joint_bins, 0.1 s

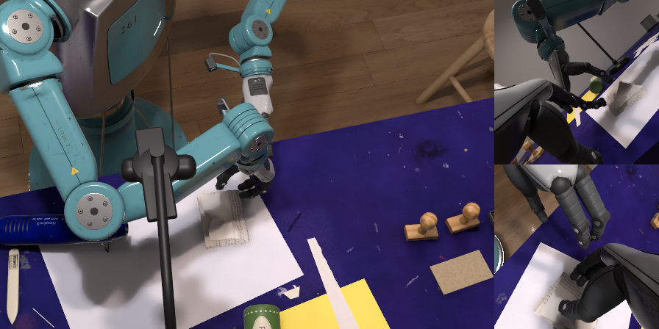R joints 69 33 -66 106 61 -97 24, 450 -146 810, -38 -36 -85, 67 53 -52, 36, tips 15 22 124, 22 73 125, 4 73 125. L joints 53 35 -82 119 -11 -36 62, 446 -45 814, 37 -44 -82, -52 63 -58, 79, tips 15 0 124, 21 -94 126, 4 -93 125. Torso joints 227. Camera 720 -727 2065, -19 45 -88, 87 50 7

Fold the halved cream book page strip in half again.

129 130 129 124 129 130 123 96 128 128 128 128 128 128 128 128 128 128 128 128 128 128 128 128 209 128 128 128 128 128 128 128 128 128 128
